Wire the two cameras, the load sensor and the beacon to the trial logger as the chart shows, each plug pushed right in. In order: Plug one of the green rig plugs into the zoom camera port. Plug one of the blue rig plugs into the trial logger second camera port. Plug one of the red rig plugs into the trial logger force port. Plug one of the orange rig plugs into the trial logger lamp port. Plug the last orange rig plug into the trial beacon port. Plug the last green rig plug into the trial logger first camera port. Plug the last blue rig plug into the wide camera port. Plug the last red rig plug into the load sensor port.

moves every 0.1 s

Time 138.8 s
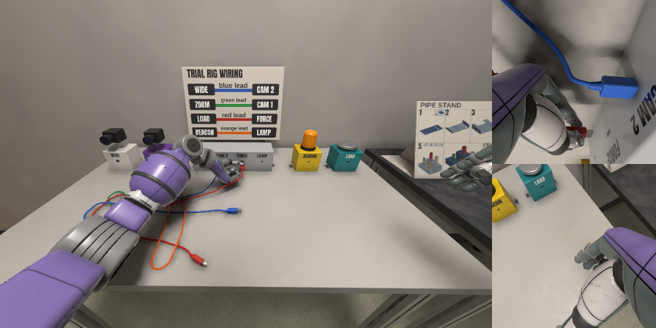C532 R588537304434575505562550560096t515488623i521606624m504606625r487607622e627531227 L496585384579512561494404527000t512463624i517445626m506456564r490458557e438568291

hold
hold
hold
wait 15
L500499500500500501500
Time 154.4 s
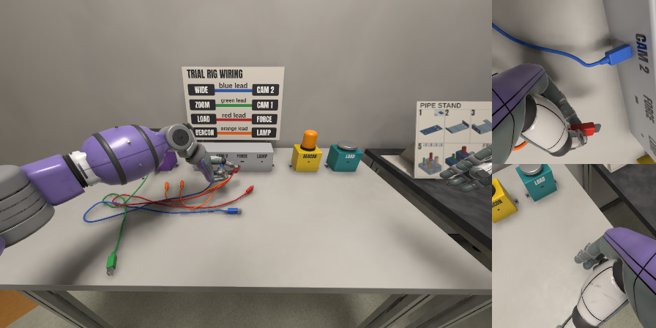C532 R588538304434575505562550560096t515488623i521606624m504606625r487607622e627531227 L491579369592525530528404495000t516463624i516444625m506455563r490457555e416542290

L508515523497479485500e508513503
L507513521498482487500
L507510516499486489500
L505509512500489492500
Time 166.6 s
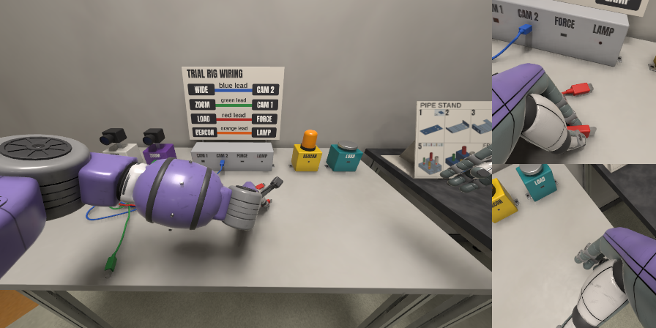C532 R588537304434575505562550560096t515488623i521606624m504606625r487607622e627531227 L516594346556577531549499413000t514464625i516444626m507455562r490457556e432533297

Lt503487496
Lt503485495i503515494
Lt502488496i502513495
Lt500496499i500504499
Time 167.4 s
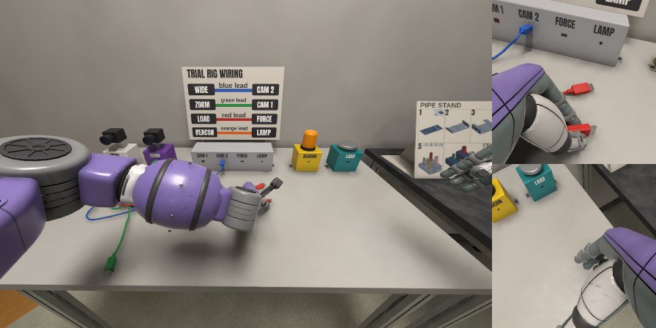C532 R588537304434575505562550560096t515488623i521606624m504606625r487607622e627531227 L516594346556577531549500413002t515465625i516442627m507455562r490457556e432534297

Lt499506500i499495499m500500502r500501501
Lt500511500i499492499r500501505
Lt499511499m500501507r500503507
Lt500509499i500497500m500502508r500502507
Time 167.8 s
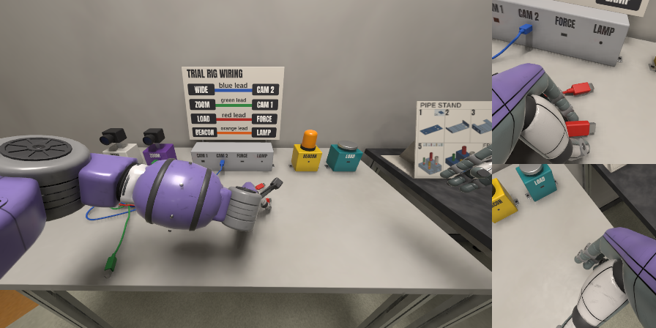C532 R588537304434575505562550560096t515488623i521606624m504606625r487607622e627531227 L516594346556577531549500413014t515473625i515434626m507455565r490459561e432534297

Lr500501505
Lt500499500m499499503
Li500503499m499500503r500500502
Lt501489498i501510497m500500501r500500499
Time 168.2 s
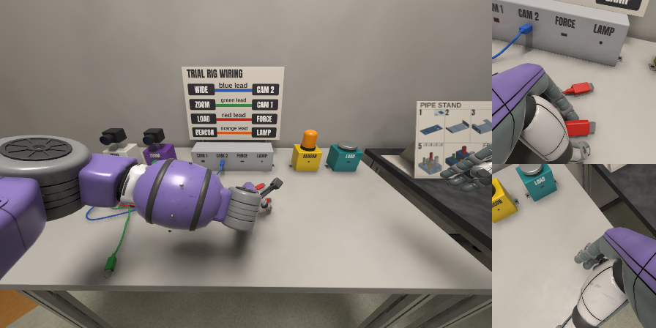C532 R588537304434575505562550560096t515488623i521606624m504606625r487607622e627531227 L516594346556577531549500413014t515475624i515436625m506457573r490460566e432534297

Lt501483496i502517495m500500497r500500497
Lt502480495i503518494m500500497
Lt501486496i502513495m500500497r500500497
Lt501494499i501505499m500500497r500500497
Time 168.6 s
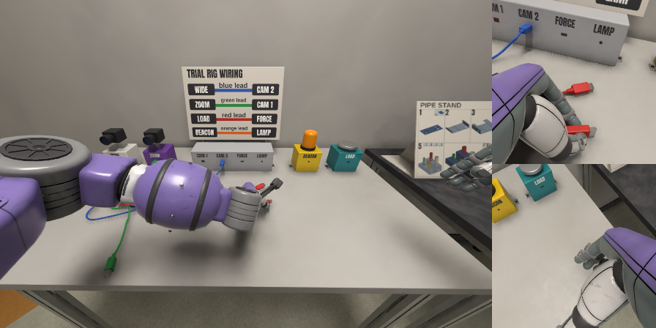C532 R588537304434575505562550560096t515488623i521606624m504606625r487607622e627531227 L516594346556577531549500413000t516465622i517445623m506457570r490460562e432534297

L500498500t499503501i499497501m500500497
L500493500t500505501i499495502m500500497r500499497
L499487500t500505501r500499499
L495481497t500502501i499494501m500500501r500499501
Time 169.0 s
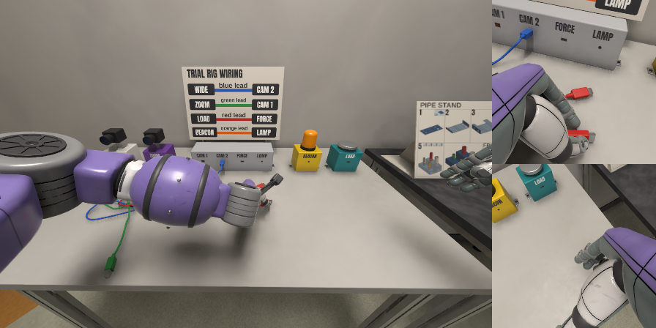C532 R588537304434575505562550560096t515488623i521606624m504606625r487607622e627531227 L515591346556577531549500413007t515470624i516441625m506456566r490459559e431532296

L489478494t499503501i499493501m500500505r500501506e487484495
L484482491r500501506e482485493
L481489489t500501500r500501505e481490492
L484495491m500500502r500500502
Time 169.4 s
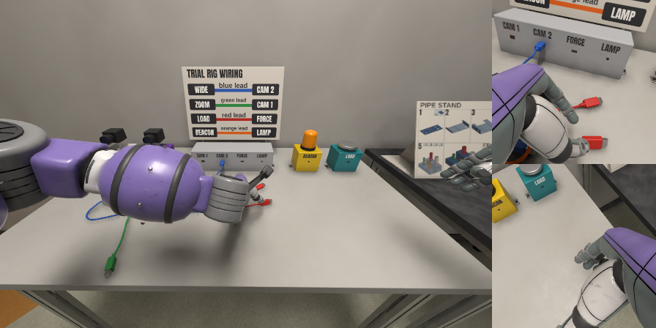C532 R588537304434575505562550560096t515488623i521606624m504606625r487607622e627531227 L510584343556576532549500413012t515472624i515434626m506456571r490460565e424527294

L489498494m500500502
L495500497m500500502
Lm500500502
L500500500
hold
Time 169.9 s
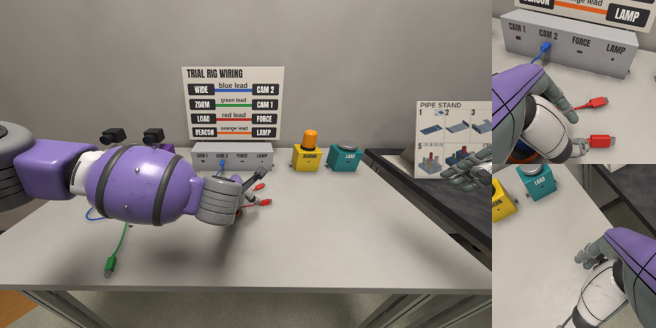C532 R588537304434575505562550560096t515488623i521606624m504606625r487607622e627531227 L507584341556577531549500413012t515472624i515434626m507457574r490460566e421527292

L499500501500501500500i500501500
L496501504500506500500
L494504506500510500500
L493507506500513500500
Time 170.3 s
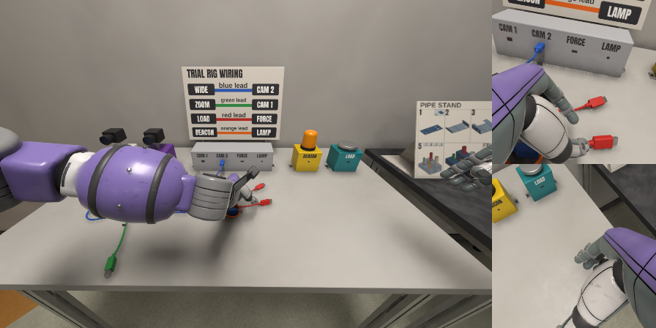C532 R588537304434575505562550560096t515488623i521606624m504606625r487607622e627531227 L505585343559577526540500408011t515472624i515435626m507457574r490460566e418527291

L495510504500513500500
L497507502500508500500
L499503501
hold
hold
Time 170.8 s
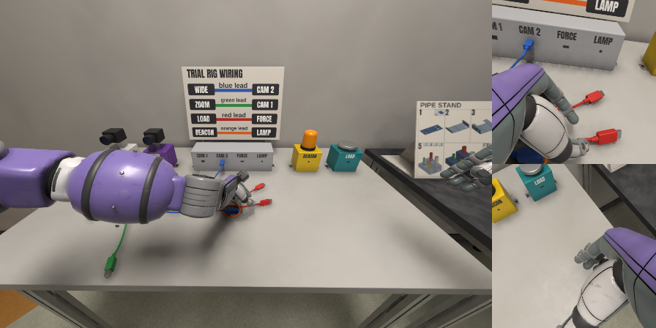C532 R588537304434575505562550560096t515488623i521606624m504606625r487607622e627531227 L504587343561577520531500405011t515472624i515435626m507457574r490460566e414529289

L506501502e508497504
L512502504
L517502505
L517504505
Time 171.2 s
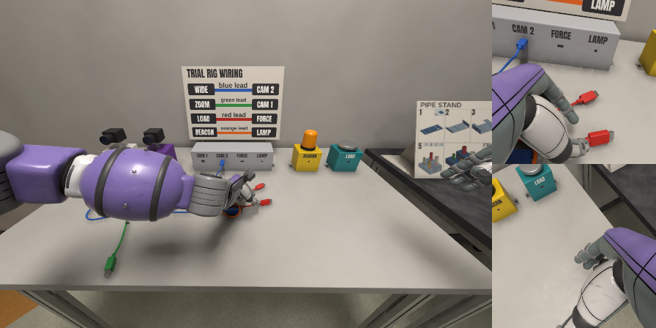C532 R588537304434575505562550560096t515488623i521606624m504606625r487607622e627530227 L508588345561577520531500405011t515472624i515435626m507457574r490460566e418528291

L517507505
L514510504
L509512503
L504512502
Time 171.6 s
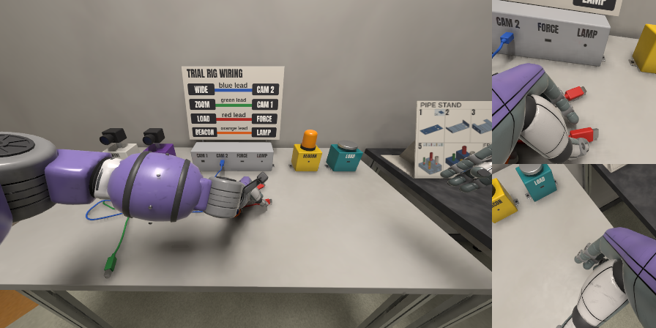C532 R588537304434575505562550560096t515488623i521606624m504606625r487607622e627531227 L514591346561577520531500405011t515472624i515435626m507457574r490460566e424532294

L501510500e502505501
L500506500e500502500
L499503500e500501500
Le500501500
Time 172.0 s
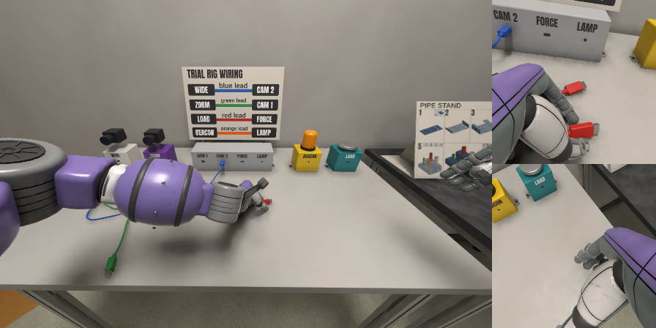C532 R588537304434575505562550560096t515488623i521606624m504606625r487607622e627531227 L514594347561577520531500405011t515472624i515435626m507457574r490460566e425534294

L500502500500500500500
Lt499498500i500504500
Lt499496500i500506500
hold
Lt500496500i501507500
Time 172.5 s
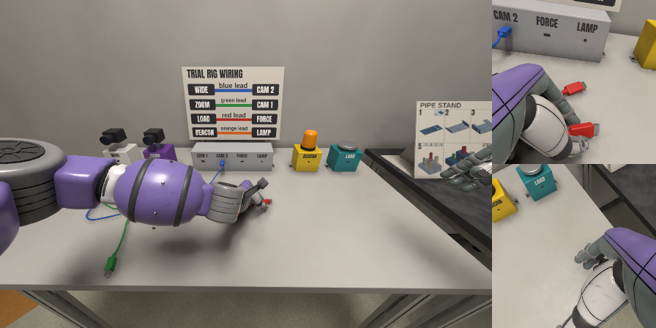C532 R588537304434575505562550560096t515488623i521606624m504606625r487607622e627531227 L514594347561576520531500405006t516469624i515440626m506457574r490460566e425534294

Lt499496500i501506500
Lt499496500i501507500
Lt499498500i501507499
Lt499495498i501507497r500500499
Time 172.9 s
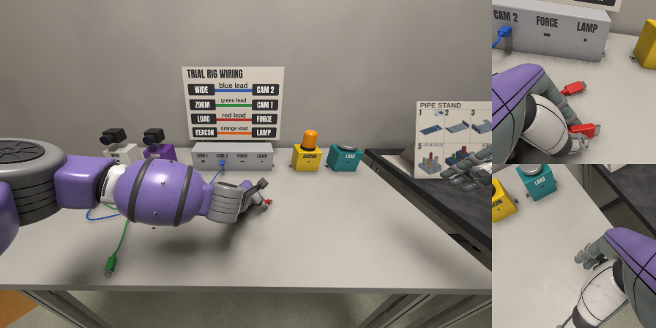C531 R588537304434575505562550560096t515488623i521606624m504606625r487607622e627531227 L514594347561576520531500405001t516467625i516445626m506457574r490460566e425534294

Lt500490496i502511495m500500497r500500497
L500502500t500485495i502514494
Li502513495m500500497r500500497
L499498500i502512495m500500497r500500497
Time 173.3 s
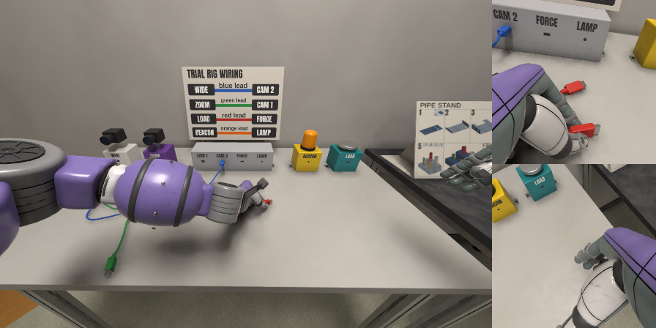C531 R588537304434575505562550560096t515488623i521606624m504606625r487607622e627531227 L514594346561577520531500405000t516466624i516446625m506456571r490460562e425534294

L499494500m500500497
L500486501t501488496i502511496m500500497r500500497
L500481500t501492498i501506498m500500497e499485499
L500479500t502494498i501505498m500500497r500499497e498482498
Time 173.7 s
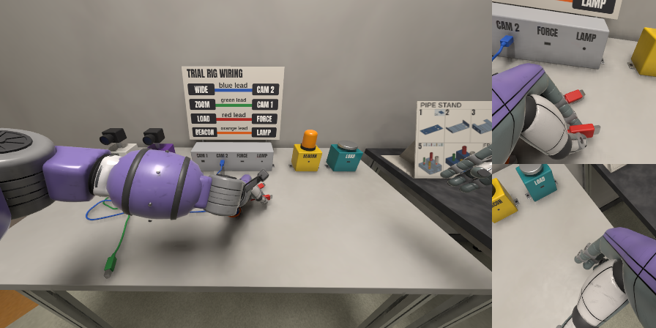C532 R588537304434575505562550560096t515488623i521606624m504606625r487607622e627531227 L514589347561577520531500405000t515466624i516446625m507456567r490460559e424530294

L500480500
L501483500m500499499r500499499
L500489500r500499500
L500493500
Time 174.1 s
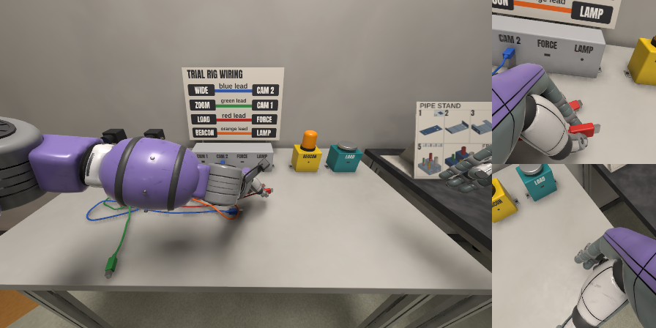C532 R588538304434575505562550560096t515488623i521606624m504606625r487607622e627531227 L514583347561577520531500405001t516466624i516445625m507455565r490458558e423526293

hold
hold
hold
hold
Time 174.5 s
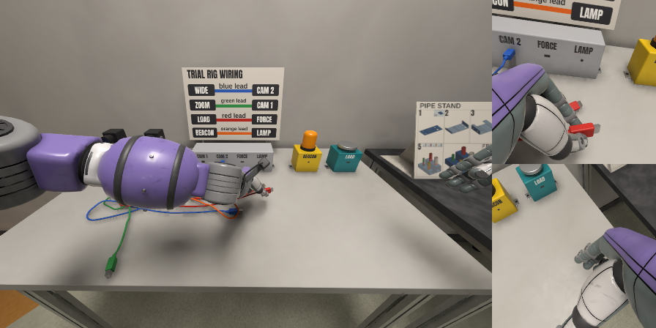C532 R588538304434575505562550560096t515488623i521606624m504606625r487607622e627531227 L514582347561577520531500405001t516466624i516445625m507455565r490458558e423526293

hold
hold
hold
hold
hold
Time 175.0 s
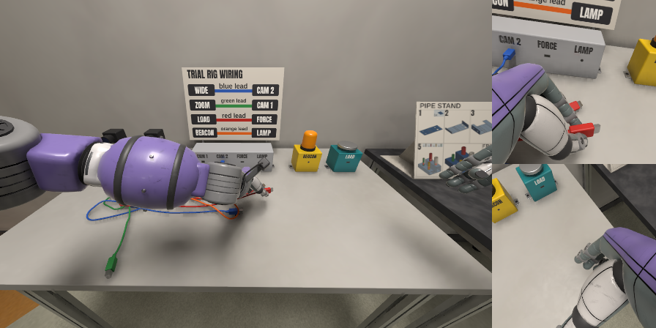C532 R588538304434575505562550560096t515488623i521606624m504606625r487607622e627531227 L514582347561577520531500405001t516466624i516445625m507455565r490458558e423526293

hold
hold
L499498503496496499500
L497497507492492499500t502491497i501509497
L496495511489489499500t502490497m500500499r500499499
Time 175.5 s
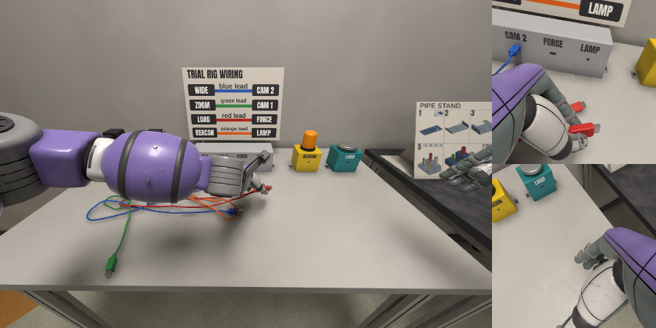C532 R588538304434575505562550560096t515488623i521606624m504606625r487607622e627531227 L513582348561577519538492408001t516466624i516445625m507455565r490458558e424525293

Re500501500 L494494513486486498500m500500498e511489502
L493493515484483496500i502510497r500499499e511490502
L492493517482481494500r500500499e512494503
L491493518481480492500t502488497i502512496
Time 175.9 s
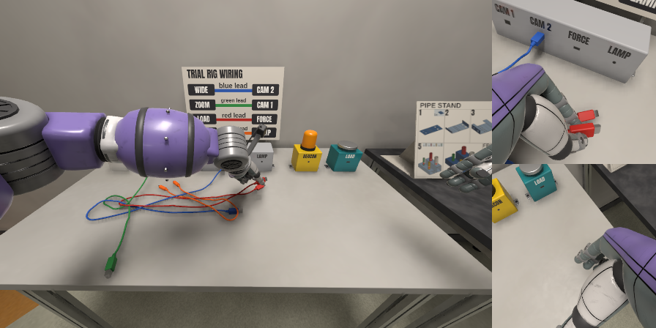C532 R588538304434575505562550560096t515488623i521606624m504606625r487607622e627531227 L510579355562577515558468425000t516466624i517446626m507455563r490457556e429521294

L490494518481480491500t502486495i502514494
L490497518482481489500t502483494i502516493
L490497519483480488500t502481493i503518492
L489500520484480486500t503480493i504520491
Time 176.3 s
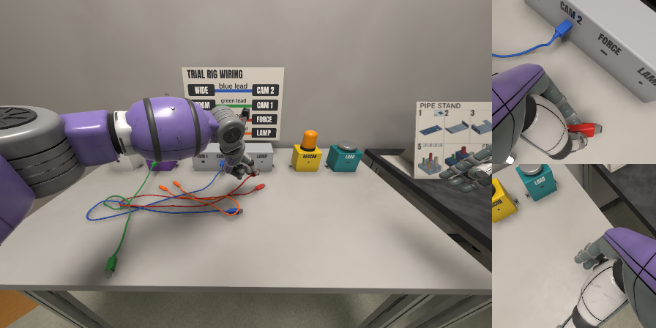C532 R588538304434575505562550560096t515488623i521606624m504606625r487607622e627531227 L506577363570570515568441456000t516465624i519446626m507455563r490457556e432524296

L489502520486481484500t503479492i503521490
L488506519487481482500i501522489
L489508518489481482500t505479492i503521490
L489510518491481480500e494515500
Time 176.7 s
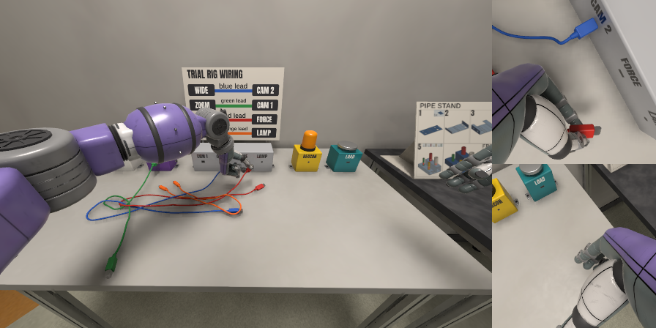C532 R588538304434575505562550560096t515488623i521606624m504606625r487607622e627531227 L502579371581553525557419487000t515465624i517446625m507455563r490457556e432531297

L490511517493481479500e490517498
L490513516495481479500
L491514515497482479500
L492512514499484480500t504485495i502514494m500499499
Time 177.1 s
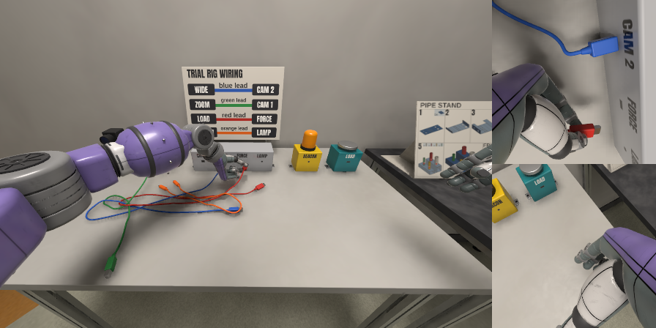C532 R588537304434575505562550560096t515488623i521606624m504606625r487607622e627531227 L498583379585529544530405505000t516465624i516446625m507455563r490457556e428539295

L493511512501486482500t503491497i501508497
L495509509502489486500
L496508507502491489500t503489497i502510496
L498505504501495494500t500491497i502511496
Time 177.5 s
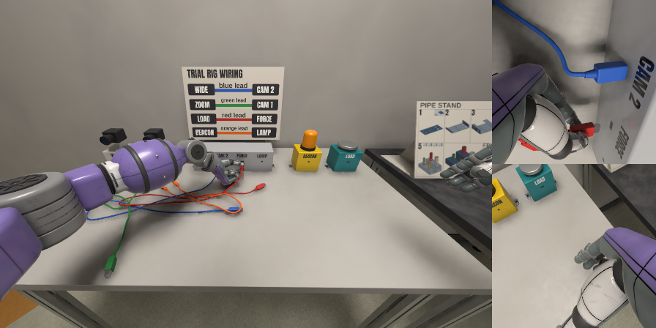C532 R588537304434575505562550560096t515488623i521606624m504606625r487607622e627531227 L496586383581513556512401506001t517466624i516445625m507454562r490457556e424546293

hold
hold
L500500500500500500500
hold
